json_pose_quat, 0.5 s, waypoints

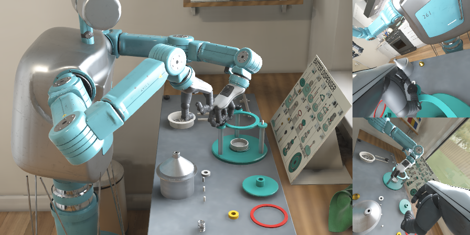R 450 -292 272, 0 0 -100, 77 64 0, 13, tips 17 27 106, 17 67 108, 6 43 74. L 529 -61 128, 0 0 -100, 71 71 0, 11, tips 18 -29 107, 18 -64 109, 6 -45 63. Base. Camera 436 -1474 865, -3 89 -45, 100 2 -3
{"right": {"position": [0.450, -0.292, 0.272], "rotation": [0.000, 0.424, 0.906, 0.000], "gripper": 0.013, "thumb": [0.017, 0.027, 0.106], "index": [0.017, 0.067, 0.108], "middle": [0.006, 0.043, 0.074]}, "left": {"position": [0.529, -0.061, 0.128], "rotation": [0.002, -0.384, -0.923, 0.000], "gripper": 0.011, "thumb": [0.018, -0.029, 0.107], "index": [0.018, -0.064, 0.109], "middle": [0.006, -0.045, 0.063]}, "base": [0.000, 0.000, 0.000]}

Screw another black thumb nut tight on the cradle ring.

{"right": {"position": [0.450, -0.291, 0.272], "middle": [0.006, 0.044, 0.074]}, "left": {"position": [0.531, -0.058, 0.128], "rotation": [0.000, 0.037, -0.999, -0.002], "gripper": 0.020, "thumb": [0.017, -0.022, 0.107], "index": [0.017, -0.072, 0.108], "middle": [0.006, -0.044, 0.068]}}
